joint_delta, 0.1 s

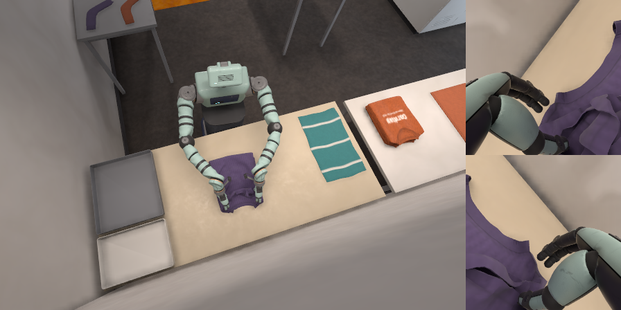R joints 97 32 -67 46 80 -62 48, 780 -105 53, 7 1 -100, 99 16 7, 46, tips 13 10 105, 18 68 106, 3 69 105. L joints 97 31 -67 49 76 -67 61, 773 93 53, 7 0 -100, -100 5 -7, 45, tips 13 -11 105, 17 -68 105, 3 -68 105. Torso joints 137. Base. Camera 968 -129 1430, -33 9 -94, 18 98 3

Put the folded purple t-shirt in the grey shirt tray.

R513512509512514474504504t500497500i500503500m500502500 L513510510511516474502505t500503500i500498500m500498500
